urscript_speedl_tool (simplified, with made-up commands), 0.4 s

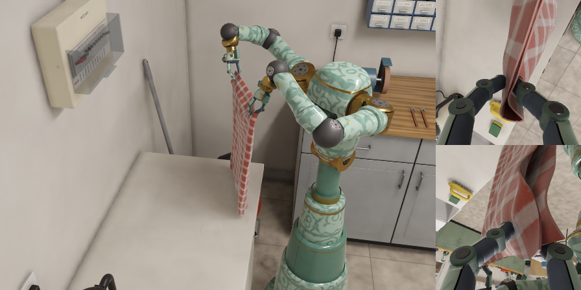R 57 798 1548, 12 82 -56, 83 23 51, 0, tips 0 0 96, 0 9 99. L 110 798 1300, -39 92 7, 92 38 10, 0, tips 0 5 99, 0 -6 99. Camera 2169, 0 58 81, 100 1 0

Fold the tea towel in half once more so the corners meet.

right: speedl(in_tool([-0.001, 0.002, -0.001, 0.00, 0.00, 0.00]), a=5)
right: rq_move(255)
right: set_thumb([0.000, 0.000, 0.000])
right: set_index([0.000, 0.000, 0.000])
left: speedl(in_tool([0.001, 0.002, -0.004, 0.00, 0.00, 0.00]), a=5)
left: rq_move(255)
left: set_thumb([0.000, 0.000, 0.000])
left: set_index([0.000, 0.000, 0.000])
